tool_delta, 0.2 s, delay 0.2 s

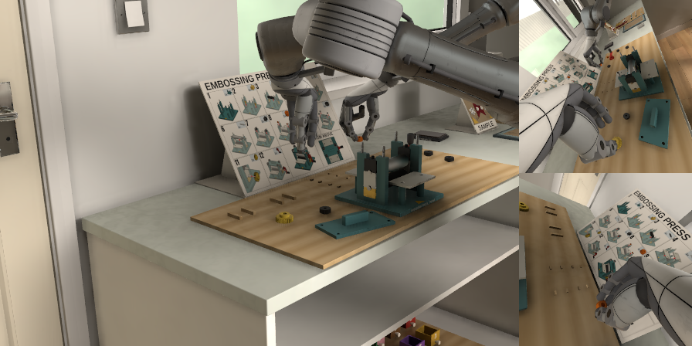R 244 415 1685, -1 100 0, -100 -1 6, 10, tips 16 37 134, 25 63 136, 7 64 135, -11 45 63. L 76 324 1269, 0 100 0, -27 0 -96, 29, tips 15 -28 134, 25 -74 135, 7 -74 135, -12 -75 131. Base. Camera 1281, -1 29 96, 100 3 0

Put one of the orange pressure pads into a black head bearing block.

R553475439501501466496t500502500i500498499m500498500r500499504 L500500500t500499500i500499500m500499500r500500500 B500500500
